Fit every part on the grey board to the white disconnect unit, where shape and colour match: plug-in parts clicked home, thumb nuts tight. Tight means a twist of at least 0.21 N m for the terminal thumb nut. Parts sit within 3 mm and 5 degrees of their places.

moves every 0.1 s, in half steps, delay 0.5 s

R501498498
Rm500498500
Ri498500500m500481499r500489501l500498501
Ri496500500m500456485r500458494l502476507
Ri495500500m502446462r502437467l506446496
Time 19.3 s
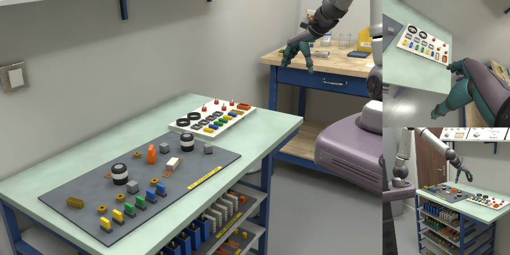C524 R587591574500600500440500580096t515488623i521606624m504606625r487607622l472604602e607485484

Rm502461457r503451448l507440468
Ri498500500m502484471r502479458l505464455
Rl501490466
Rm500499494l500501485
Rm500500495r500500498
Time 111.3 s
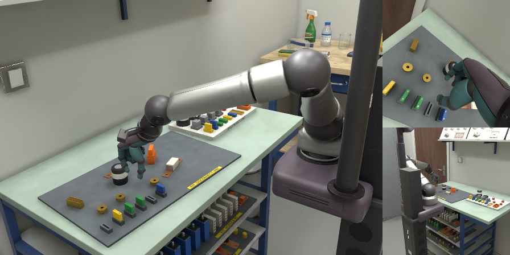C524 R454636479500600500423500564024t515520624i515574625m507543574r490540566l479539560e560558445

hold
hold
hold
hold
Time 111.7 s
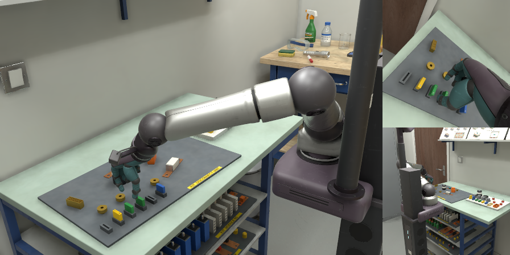C524 R453641464500600500424500565024t515520624i515574625m507543574r490540566l479539560e561566439

hold
R502498503
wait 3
R501510502
R503520500
R503528500
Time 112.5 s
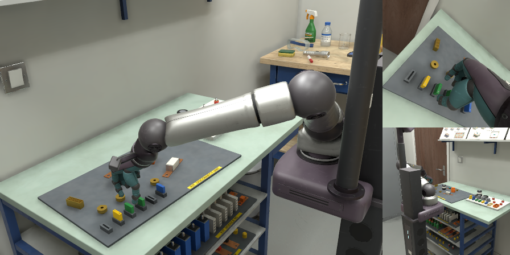C524 R453643463500600500424500565024t515520624i515574625m507543574r490540566l479539560e561567438

R503526500
R501524502
R501520502
R501514502
hold
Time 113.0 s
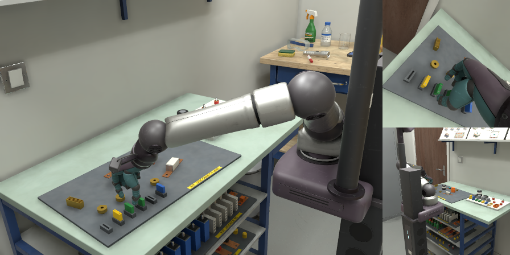C524 R452645463500600500424500565024t515520624i515574625m507543574r490540566l479539560e560567438

hold
Rt500505500i500495500
hold
Ri500495500
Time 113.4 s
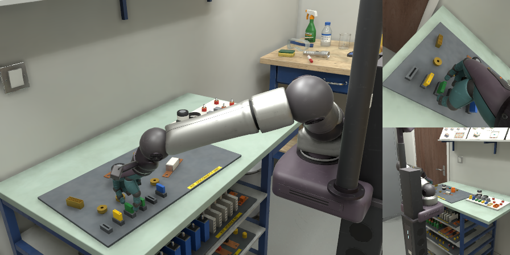C524 R453649463500600500424500565024t515520624i515574625m507543574r490540566l479539560e559569437

Rt500504500i500495500
Ri500495500
Rt500503500i500495500
Rt500503499i501495499
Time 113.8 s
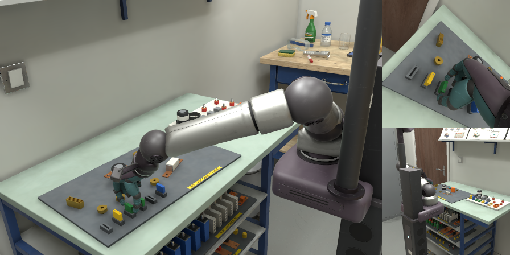C524 R453650463500600500424500565022t515521624i515573625m507543574r490540566l479539560e559569437

Rt501509498i502490497m500500497r500500498l500500498
Rt501514496i502486495r500500497l501500497
Ri502488496m500500497r500500497
Rt501515496i502487496m500500497r500500497l501501497
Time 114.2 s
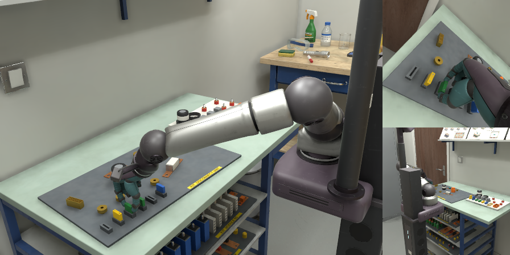C524 R452650463500600500424500565015t515525624i515567626m507543574r490540566l479539560e559569437

Rm500500497r500500497
Rm500500497r500500497l500500498
Rm500500497r500500497l500500498
R503496500
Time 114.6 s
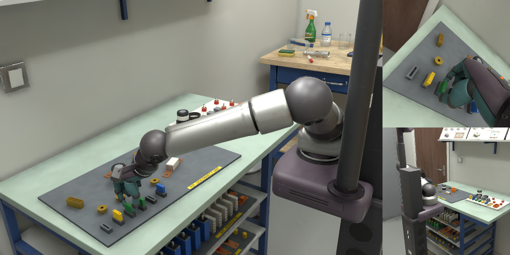C524 R452650463500600500424500565013t515526624i515565625m507543571r490540564l479539557e559569437

R501478502t502514497m500500497r500501498l500501498
R502456506e508488504
R503436520
R504426542m500501498r499501499l500501499
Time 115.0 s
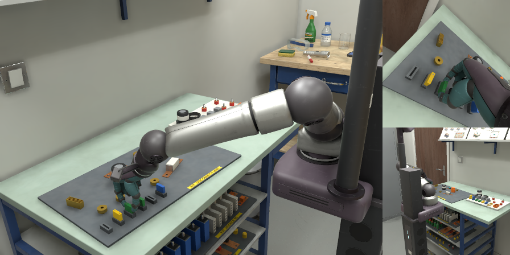C524 R452650463500600500424500565013t515526624i515565625m507544568r491540560l479540554e559569437

R507426575
R511436603500498500500
R514456620r500501499l500500499
R517472628500498500500
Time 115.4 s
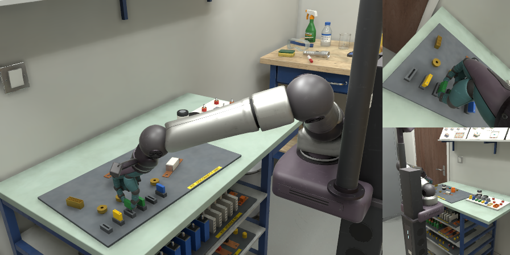C524 R453646463500600500424500565013t515526624i515565625m507544564r491541558l479541552e560568438

R523486631500498500500
R528494632
R533498631500498500500e487458563
R537498630e489460564
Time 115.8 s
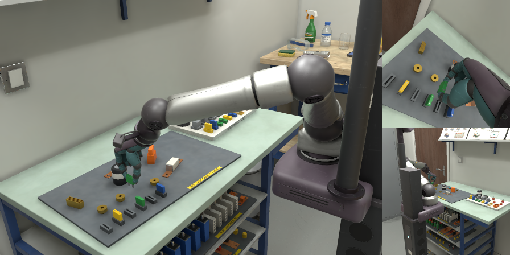C524 R454634477500600500423500564014t515526624i515565625m507545563r490541557l478542552e561560444

R540498628
R545498627501498502500
R549498626
R553498625500498500500
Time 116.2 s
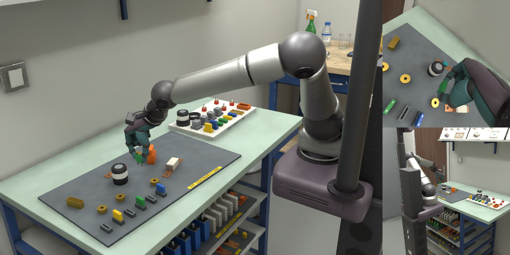C524 R457631500500600500422500563014t515526624i515565625m507545563r490542556l478542551e559550455

R556498623500498500500
R560498621
R566498619
R570498618500498500500
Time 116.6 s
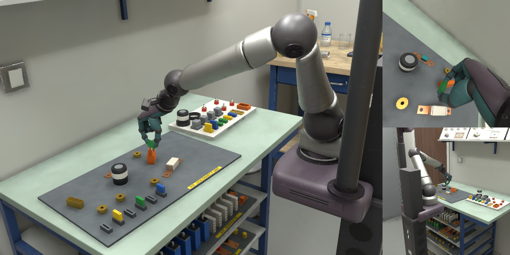C524 R464631523500600500422500562014t515526624i515565625m507545563r490542556l478542551e557542468

R575498614
R578498612e528482577
R580498608501498502500e528486569
R584498607
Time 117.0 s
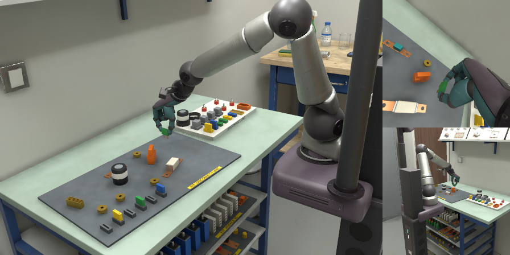C524 R474631545500600500421500561014t515526624i515565625m507545563r490542556l478542551e559535484

R587498604
R591498602500498500500
R593502598
R595506594502498499500
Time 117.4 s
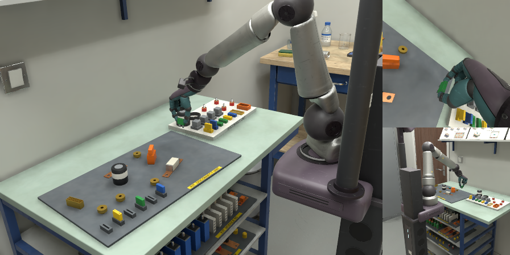C524 R487631565500600499420500561014t515526624i515565625m507545563r490542556l478542551e563530500

R589516583502498499500
R578528569500498500500e494510548
R558540549
R539542531
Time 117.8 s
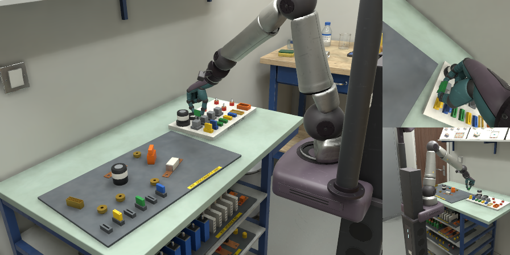C524 R502631584500600500420500560014t515526624i515565625m507545563r490542556l478542551e568529511

R521530514
R509514506
hold
hold
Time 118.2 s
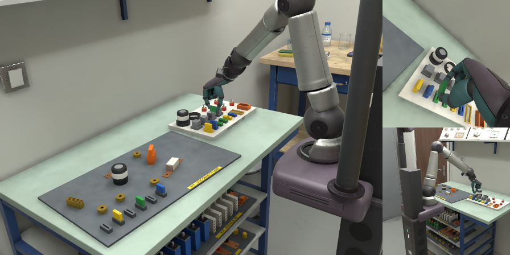C524 R517635598500600500419500559014t515526624i515565625m507545563r490542556l478542551e570529520

hold
hold
hold
R503498498
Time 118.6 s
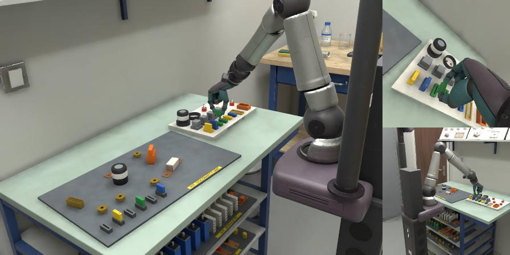C524 R520640601500600500419500559014t515526624i515565625m507545563r490542556l478542551e568531525

hold
R502498496500498500500
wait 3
R503512500
R501524502
R502526503500502500500
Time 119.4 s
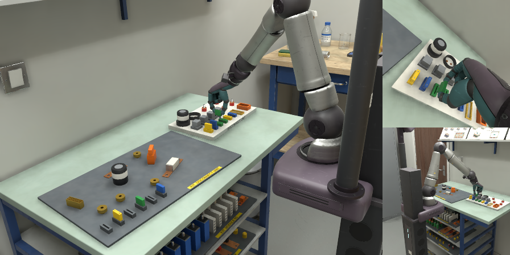C524 R520640601500600500419500558014t515526624i515565625m507545563r490542556l478542551e568531525

R501516504
R501510504
R501510504
R501510502
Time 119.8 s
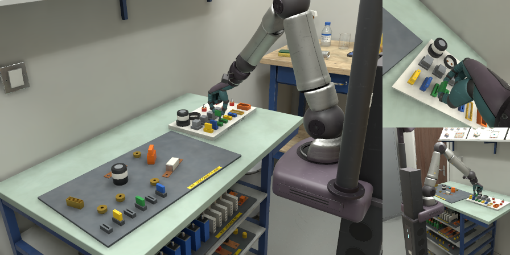C524 R520641601500600500418500558014t515526624i515565625m507545563r490542556l478542551e568531525

R502508499
hold
hold
R502502499
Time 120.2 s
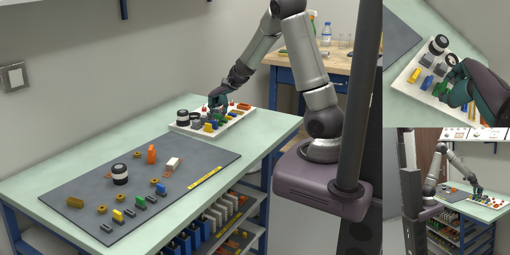C524 R520644602500600500419500559014t515526624i515565625m507545563r490542556l478542551e567532528

Ri501488497r500501499
hold
Rt502519494i503484495m500500501r500501500
R502506499t503532487i505471488r500500501l501500501
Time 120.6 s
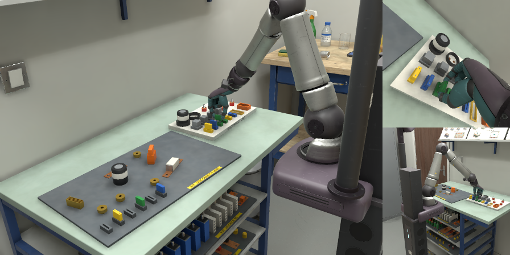C524 R520646602500600500419500559014t516526624i515565625m507545563r490542556l478542551e566532529

R503512498t505542480i508462480
R503516498i506462480
R503520498t506540480i506461479
R504520499m500500499r499501499
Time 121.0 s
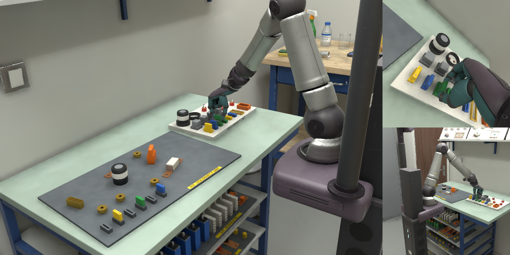C524 R520646601500600500419500559013t516527624i515565625m507545563r490543556l478542551e566532529

R503522498l500500499
R503522498
hold
hold
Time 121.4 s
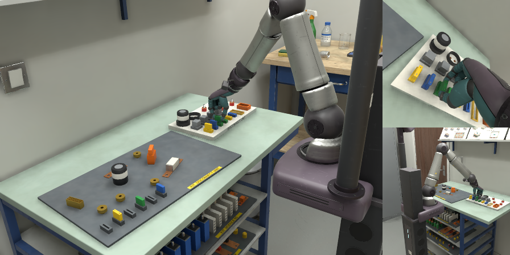C524 R520647601500600500419500559011t515529624i516564625m507545563r490543557l479542551e566533530

hold
R500506500t502521493i503477492
R498500501t500499500i500499500
Rt500498500i500502500
